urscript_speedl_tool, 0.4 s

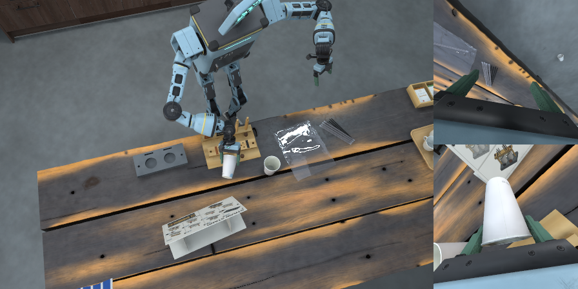R 77 1871 710, 5 77 -63, -95 24 21, 81. L 617 1745 1183, 24 94 -25, 71 1 71, 110. Base. Camera 2741, 0 92 40, 100 0 0

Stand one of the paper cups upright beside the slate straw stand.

speedl(in_tool([0.036, 0.042, -0.044, -0.05, 0.06, 0.71]), a=5) # right
rq_move(74) # right
speedl(in_tool([0.000, 0.000, 0.000, 0.00, 0.00, 0.00]), a=5) # left
rq_move(0) # left
set_base([0.000, 0.000, 0.000])
